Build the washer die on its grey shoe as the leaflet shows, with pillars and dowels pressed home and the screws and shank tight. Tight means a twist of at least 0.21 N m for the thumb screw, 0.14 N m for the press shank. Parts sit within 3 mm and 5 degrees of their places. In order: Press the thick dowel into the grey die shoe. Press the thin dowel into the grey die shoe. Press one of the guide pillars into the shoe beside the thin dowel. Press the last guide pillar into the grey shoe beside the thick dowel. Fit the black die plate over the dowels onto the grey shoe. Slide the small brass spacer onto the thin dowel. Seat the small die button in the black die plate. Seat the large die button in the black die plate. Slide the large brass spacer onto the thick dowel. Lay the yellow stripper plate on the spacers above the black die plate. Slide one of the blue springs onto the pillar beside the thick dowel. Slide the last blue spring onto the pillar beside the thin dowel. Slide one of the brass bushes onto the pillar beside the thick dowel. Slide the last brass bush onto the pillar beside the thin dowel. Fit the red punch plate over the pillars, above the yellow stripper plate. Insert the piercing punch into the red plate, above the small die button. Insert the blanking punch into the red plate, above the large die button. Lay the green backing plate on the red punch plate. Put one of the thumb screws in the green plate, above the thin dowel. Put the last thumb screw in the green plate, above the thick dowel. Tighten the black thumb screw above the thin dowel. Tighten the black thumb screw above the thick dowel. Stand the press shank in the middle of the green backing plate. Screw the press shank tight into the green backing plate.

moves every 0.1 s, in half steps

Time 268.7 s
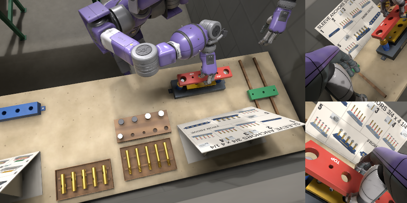C572 R575694347498600498521498402043t516519624i523577625m507577626r490543556e504643335 L644677390500600500519500598050t515486624i524421625m506421625r490460566e608662462

R501510502
R501510502
R501512502
R501512502
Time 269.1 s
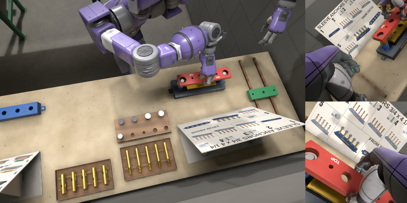C572 R575696347497600498521499402043t516519624i523577625m507577626r490543556e505645335 L644677390500600500519500598050t515486624i524421625m506421625r490460566e608662462

R498512501
R498512501
hold
hold
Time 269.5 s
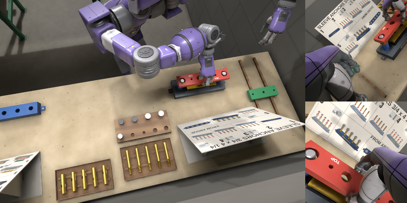C572 R575699347497600498521499402043t516519624i523577625m507577626r490543556e505646335 L644677390500600500519500598050t515486624i524421625m506421625r490460566e608662462

hold
Ri499483497m498481494
hold
hold
R500498500501500497500
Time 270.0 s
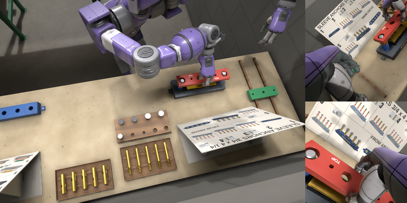C572 R575699347498600498521499402043t516519624i523577626m505577626r490543556e505646335 L644677390500600500519500598050t515486624i524421625m506421625r490460566e608662462

R500500500
R500502500
R500504500
R500504500
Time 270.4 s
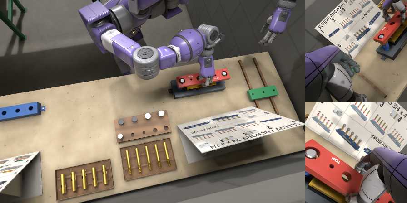C572 R575700347499600499521499402043t516519624i523577626m505577626r490543556e505647334 L644677390500600500519500598050t515486624i524421625m506421625r490460566e608662462

R500504500
R501504502
R501504502
hold
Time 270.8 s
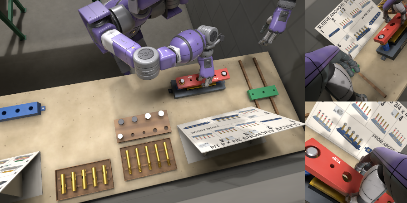C572 R575702347499600499521499402044t515519624i523577626m505577626r490543556e505647334 L643677390500600500519500598050t515486624i524421625m506421625r490460566e608662462

hold
hold
R499500498
R499504498
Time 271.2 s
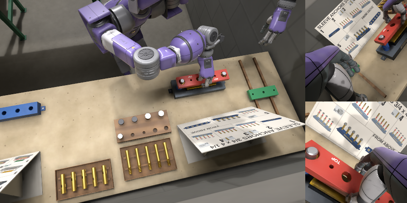C572 R575703347499600499521499402044t515519624i523577626m505577626r490543556e505648334 L644677390500600500519500598050t515486624i524421625m506421625r490460566e608662462

R497506499
R498504501
R498506501
R500506500
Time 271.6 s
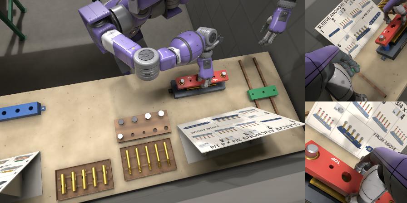C572 R575704347499600499521499402044t515519624i523577626m505577626r490543556e505648334 L643677390500600500519500598050t515486624i524421625m506421625r490460566e608662462

hold
hold
R500506500
R501510502
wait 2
R498506501t501517497i500491499m500490498
R494500500t501500500i500500501m500499500
R494498500t500499500i500501500m500501500
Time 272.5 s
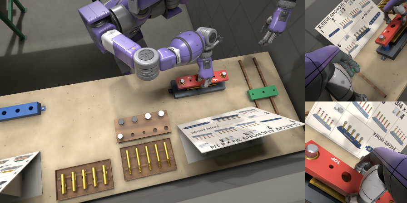C572 R574704347499600499521499402045t515518624i523578626m506578626r490543556e505648334 L644677390500600500519500598050t515486624i524421625m506421625r490460566e608662462

R496498501t500499500i500501500m499502500
Rt499499500i500502500m499502500
Rt500498500i500502500m499503500
Rt500491499i500508499m500508499r500499503
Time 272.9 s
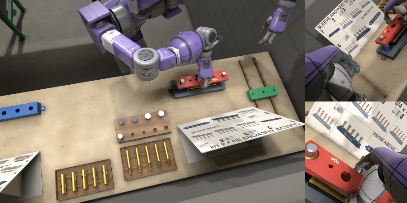C572 R574704347499600499521499402050t515515624i524581626m505581626r490543556e505648334 L643677390500600500519500598050t515486624i524421625m506421625r490460566e608662462

Rt500488500i500511499m501512499r500499505
Ri500508500m501507500r500499505
Ri500502500m501502500r500499505
Rt500499500r500499505
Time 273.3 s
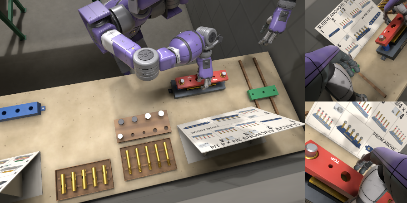C572 R574704347499600499521499402072t515504624i524591626m506591626r490541562e505648334 L643677390500600500519500598050t515486624i524421625m506421625r490460566e608662462

hold
Rm500499500
hold
hold
R500486500
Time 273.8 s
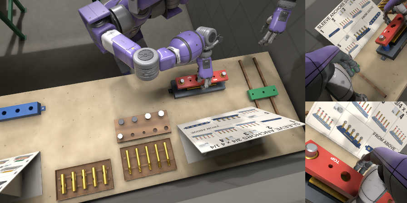C572 R574704347499600499521499402070t515504624i524590625m506589625r490541566e505648334 L643677390500600500519500598050t515486624i524421625m506421625r490460566e608662462

R500470500
R499452496
R493444492500498500500t500502500i500498500m500499500
R477450479500494500500t500505500m500498500
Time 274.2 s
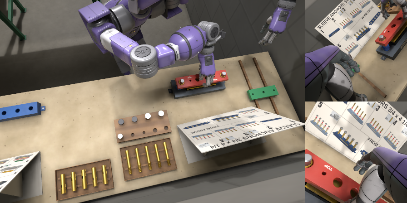C572 R573694346499600499522499402069t515505624i523588625m506589625r490541566e503644334 L644677390500600500519500598050t515486624i524421625m506421625r490460566e608662462

R462464468500490500500t500502500
R444480451500488500500t500504500i500498500m500498500
R434492442500486500500t500512500i500494500m500494499r500500498
R426496437502484499500t500502500i500496500m500497500r500499500
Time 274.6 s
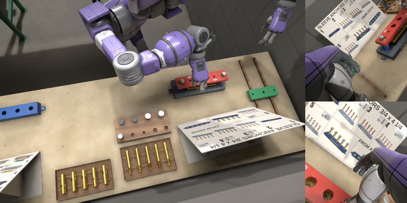C572 R563690337499600498530499404059t515511624i523585625m506586625r490541565e490642325 L644677390500600500519500598050t515486624i524421625m506421625r490460566e608662462

R427494438503482501500t500507500i500496500m500495500r500500499
R425494435503482501500t500498500m500498500r500500501
R427496438500484500500t500505500i500498500m500498500
R425502439500486500500t500499500i500498500m500498500
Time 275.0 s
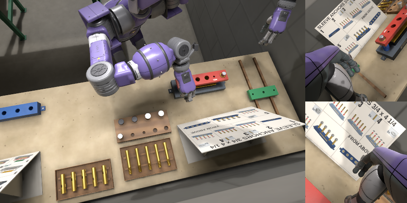C572 R546689323500600499542499409051t515515625i523581625m506581625r490540566e468644316 L643677390500600500519500598050t515486624i524421625m506421625r490460566e608662462

R426508441501486502500t500504500i500498500m500498500
R428522442503490501500t500510498i500494499m500494499r500500498
R431532445500494500500t500501500i500499500m500499500r500500501e409530492
R438544451500496500500t500497500i500499500m500499500r500500501e420530499
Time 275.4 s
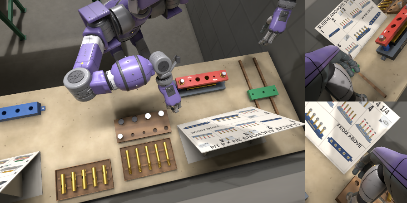C572 R533693312499600500548500412041t515521624i523577625m506577625r490540565e448650313 L643677390500600500519500598050t515486624i524421625m506421625r490460566e608662463

R449548458
R462546470
R477538479
R487536488
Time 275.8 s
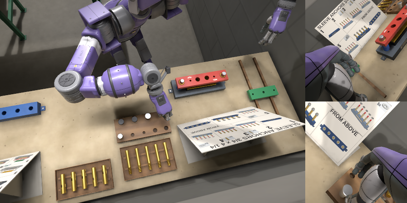C572 R524703305499600500549500413046t515516624i523578625m506578625r490540566e438656313 L643677390500600500519500598050t515486624i524421625m506421625r490460566e609663462

R493534494
R497536497
R497538499
R499534498
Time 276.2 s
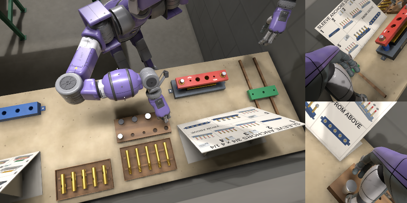C572 R523711305499600500549500413046t515516624i523578625m506578625r490540566e436660313 L643677390500600500519500598050t515486624i524421625m506421625r490460566e609663462

R500528500
R500518500
hold
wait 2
R500500500t500504500i500495500m500496500
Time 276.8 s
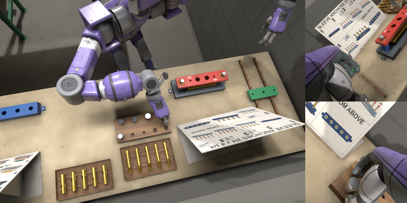C572 R523714305499600500549500413046t515516624i523578625m506578625r490540566e436662313 L643677390500600500519500598050t515486624i524421625m506421625r490460566e609663462

R500502500t500508500i500496500m500497500r500500499
Rt500501500i500499500m500499500r500499500
Rt500503500i500498500m500498500r500499500
Rt501512498i500492499m500493499r500500498
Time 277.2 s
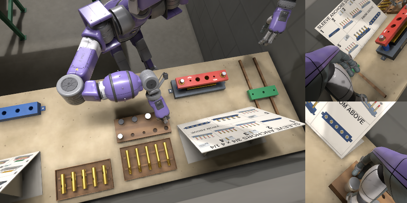C572 R523714305499600500549500413039t515520624i523575625m506575625r490540566e436662313 L643677390500600500519500598050t515486624i524421625m506421625r490460566e609663462

Rt500502500i500499500m500499500r500501500
Rt499499500i500499500m500499500
Rt499501501i500497501m500497501r500500501
Rt500502500i500496500
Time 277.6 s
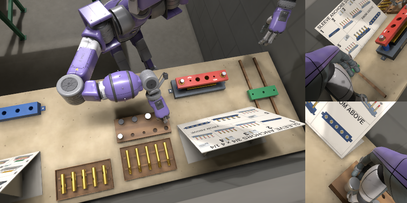C572 R523714305499600500549500413031t515525624i523570625m506571625r490540566e436662313 L643677390500600500519500598050t515486624i524421625m506421625r490460566e609663462

Rt500504500i500495500m500496500
Rt500504500i500495500m500495500
Rt500501500i501500500m500495500
Rt500499500i500501500m500495500
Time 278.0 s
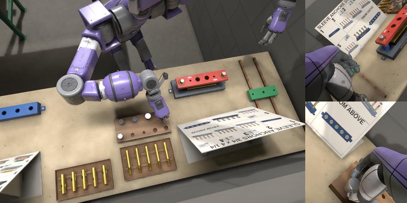C572 R523714305499600500549500413024t515527625i524566626m506566626r490540566e436662313 L643677390500600500519500598050t515486624i524421625m506421625r490460566e609663462

Rt500504499i499497499m500499499
Rt501510498i499494499m500498499r500500497
Rt500507499i500496499m500500499
Rt500507499i500496499m500498499r500500497
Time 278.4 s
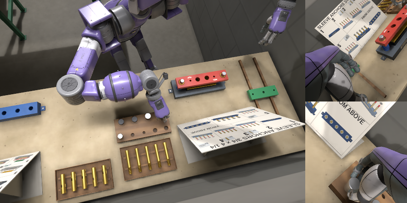C572 R523714305499600500549500413023t515528624i524566626m506566625r490540564e436662313 L643677390500600500519500598050t515486624i524421625m506421625r490460566e609663462

R500498500t501508498i499495499m500497498r500500497
R500490500
R502480499t501509498i499494499m500496499r500500497
R500472500r500501497
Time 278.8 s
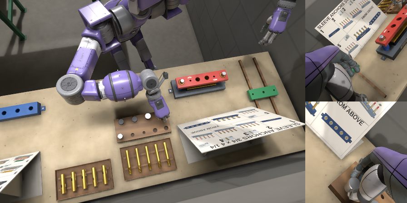C572 R523712305499600500549500413023t515528624i524566626m506566625r490540560e436661313 L643677390500600500519500598050t515486624i524421625m506421625r490460566e609663462

R500468500
R501462502t501510497m500495498r500501498
R504452500t501512497i499493498r500501498e503474503
R506434504e508464505
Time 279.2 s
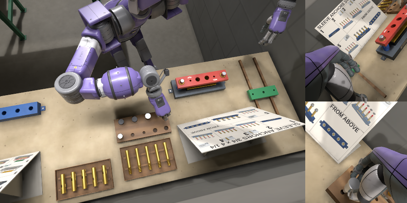C572 R524704305499600500549500413022t515528624i524566626m506565625r490542557e437658313 L643677390500600500519500598050t515486624i524421625m506421625r490460566e608662462

R508422505r500501499e511460506
R515422511500498500500e519462505
R525428516500496500500
R539440530500492500500
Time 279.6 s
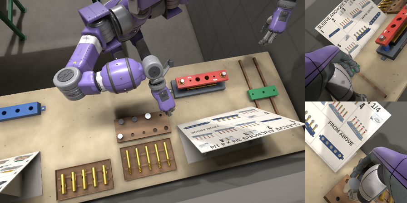C572 R527689307500600500550500413022t515528624i524565626m506565625r490543556e440650314 L643677390500600500519500598050t515486624i524421625m506421625r490460566e608662462

R553456542501490502500
R563466553500488500500
R567474556500486500500
R568480559500486500500e570474509
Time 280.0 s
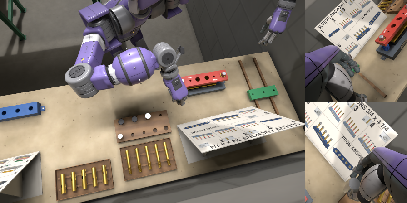C572 R539681317499600500557500418022t515528624i524565626m506565625r490543556e453644315 L643677390500600500519500598050t515486624i524421625m506421625r490460566e608662462

R567484557500488500500e570474514
R574486559499490498500e577476517
R576490556e582482522
R576496556500496500500e583486526
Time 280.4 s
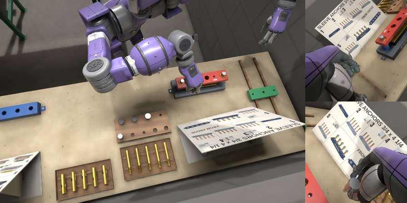C572 R554678329499600500562500422022t515528624i524565626m506565625r490543556e469639318 L643677390500600500519500598050t515486624i524421625m506421625r490460566e608662463

R575502555e583490530
R574504553
R573508551
R572506552
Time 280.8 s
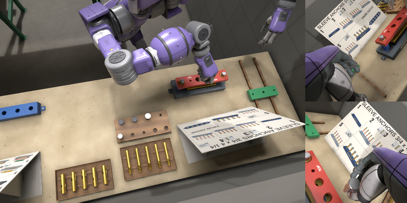C572 R569679340498600500563501423022t515528624i524565626m506565625r490543556e486638325 L643677390500600500519500598050t515486624i524421625m506421625r490460566e608662462

R563506546t503512497
R546508536
R528512521
R515516511
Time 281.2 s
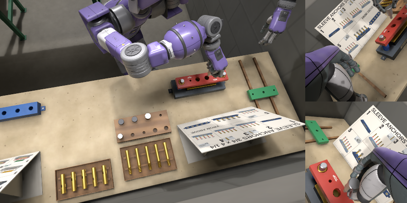C572 R579681347498600500563501423022t516528624i524565626m506565625r490543556e497638332 L644677390500600500519500598050t515486624i524421625m506421625r490460566e608662462

R508520505501500497500
R503522503
R500524500
R500524500
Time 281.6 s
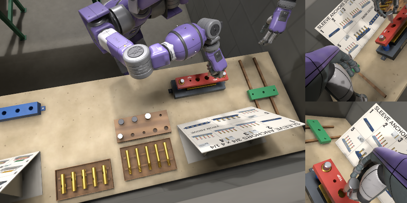C572 R581686348500600500563500423022t516528624i524565626m506565625r490543556e498641331 L643677390500600500519500598050t515486624i524421625m506421625r490460566e608662462

R500522500
R498512501
R498504501t500512497i499493498m500496499
hold
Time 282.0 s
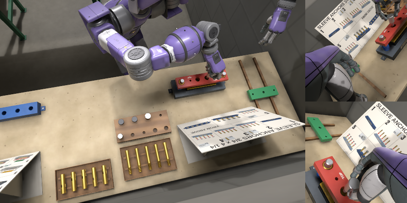C572 R581689348500600500563500423022t516528624i524565626m506565625r490543556e498642331 L643677390500600500519500598050t515486624i524421625m506421625r490460566e608662462

hold
R502506499
R501514497
R499520498
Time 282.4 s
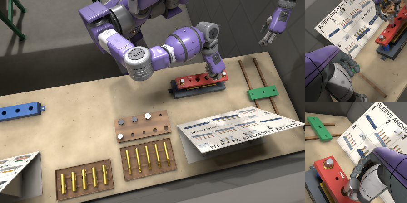C572 R581690348500600500563500423022t515528624i524565626m506565625r490543556e498643331 L643677390500600500519500598050t515486624i524421625m506421625r490460566e608662462

R499520498
R500516500
R500514500
R500512500
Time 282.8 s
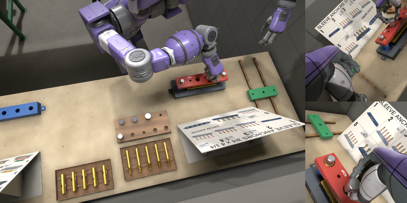C572 R581694348500600500563500423022t515528624i524565626m506565625r490543556e498644330 L643677390500600500519500598050t515486624i524421625m506421625r490460566e608662462

R500510500t503512497
R500508500
R501508502
R502512499
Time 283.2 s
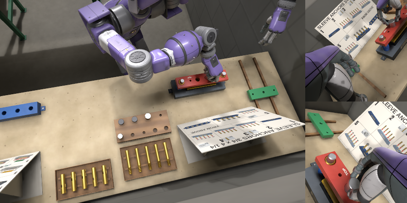C572 R581696348500600500563500423022t515528624i524565626m506565625r490543556e499645330 L643677390500600500519500598050t515486624i524421625m506421625r490460566e608662462

R502510499
R500504500
hold
hold
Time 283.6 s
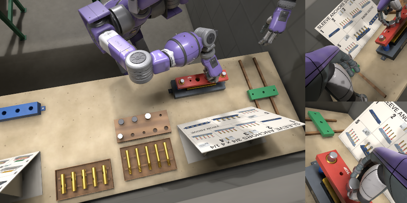C572 R581697348500600500563500423022t516528624i524565626m506565625r490543556e499646330 L643677390500600500519500598050t515486624i524421625m506421625r490460566e608662462

R500502500
R500506500
R500508500
R501508502
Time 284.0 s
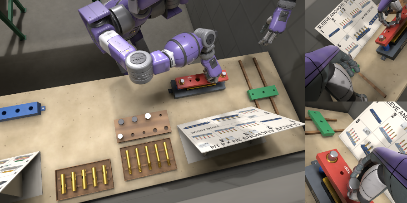C572 R581698348500600500563500423022t516528624i524565626m506565625r490543556e499647329 L643677390500600500519500598050t515486624i524421625m506421625r490460566e608662462

R501508502
R503508501
R503506501
hold
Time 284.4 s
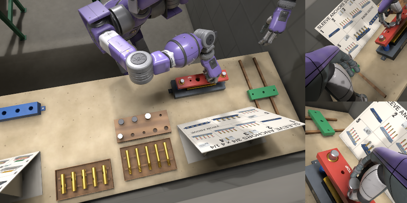C572 R581699348500600500563500423022t515528624i524565626m506565625r490543556e499647329 L643677390500600500519500598050t515486624i524421625m506421625r490460566e608662462

hold
R498502501t501506499i499496499m500498499
R497500499t501500500i500500501m500500501
Rt500499500i500501500m500501500
R499500498t500498500i500501500m500502500
